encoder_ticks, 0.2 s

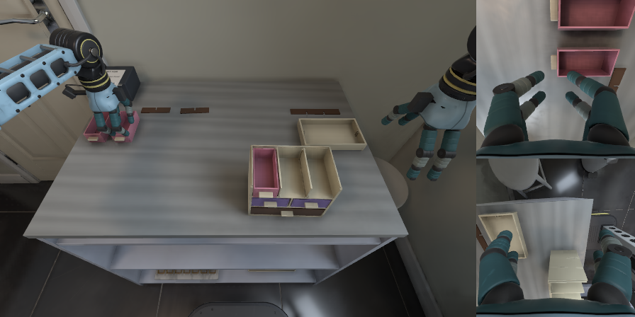R joints 87 75 -73 111 -86 103 39, 427 -345 178, 0 0 -100, -100 5 0, 112, tips 19 -71 129, 19 71 129, -19 71 129, -19 -71 129. L joints 85 43 -86 63 -94 88 20, 587 327 76, 1 0 -100, 100 -1 1, 32, tips 19 24 131, 19 -24 130, -19 -24 131, -19 24 131. Torso joints 626. Base. Head 0 53. Camera 128 0 528, 60 0 -80, 0 -100 0
3036,2903,1218,3308,1068,3221,2486,112,19,-71,129,19,71,129,-19,71,129,-19,-71,129,3014,2542,1068,2770,980,3052,2272,32,19,24,131,19,-24,130,-19,-24,131,-19,24,131,626,0,0,2048,2047,2648

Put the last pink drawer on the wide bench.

3036,2904,1218,3308,1068,3221,2486,112,19,-71,128,19,72,128,-19,71,128,-19,-71,129,3020,2562,1071,2848,982,3065,2330,32,19,24,131,19,-24,130,-19,-24,131,-19,24,131,626,0,0,2048,2047,2648
